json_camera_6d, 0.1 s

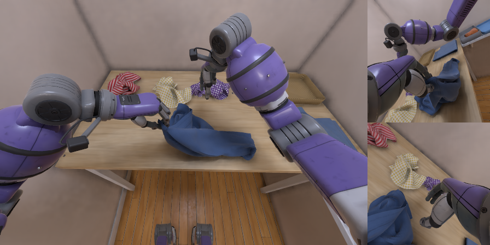R 84 -119 504, 1 74 67, -6 -67 74, 45, tips 15 16 125, 24 77 125, 6 77 125, -10 40 66. L -67 7 379, 28 45 85, -87 50 2, 0, tips 18 -44 122, 24 -57 125, 6 -54 124, -10 -43 56. Base. Head 0 54. Camera 1314, 0 -58 -81
{"right": {"position": [0.084, -0.119, 0.504], "rotation": [-0.998, 0.047, -0.039, -0.061, -0.670, 0.740], "gripper": 0.045, "thumb": [0.015, 0.016, 0.125], "index": [0.024, 0.077, 0.125], "middle": [0.006, 0.077, 0.125], "ring": [-0.010, 0.040, 0.066]}, "left": {"position": [-0.067, 0.007, 0.379], "rotation": [0.411, 0.740, -0.532, -0.867, 0.499, 0.024], "gripper": 0.000, "thumb": [0.018, -0.044, 0.122], "index": [0.024, -0.057, 0.125], "middle": [0.006, -0.054, 0.124], "ring": [-0.010, -0.043, 0.056]}, "base": [0.000, 0.000, 0.000], "head": [-0.001, 0.949]}

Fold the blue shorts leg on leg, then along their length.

{"right": {"position": [0.060, -0.120, 0.517], "rotation": [-1.000, 0.015, -0.017, -0.023, -0.649, 0.761], "gripper": 0.046, "thumb": [0.015, 0.016, 0.124], "index": [0.024, 0.077, 0.125], "middle": [0.006, 0.077, 0.125], "ring": [-0.010, 0.040, 0.066]}, "left": {"position": [-0.067, 0.007, 0.379], "rotation": [0.411, 0.740, -0.533, -0.866, 0.499, 0.025], "gripper": 0.000, "thumb": [0.017, -0.059, 0.115], "index": [0.022, -0.048, 0.121], "middle": [0.006, -0.047, 0.120], "ring": [-0.010, -0.042, 0.056]}, "base": [0.000, 0.000, 0.000], "head": [-0.001, 0.948]}
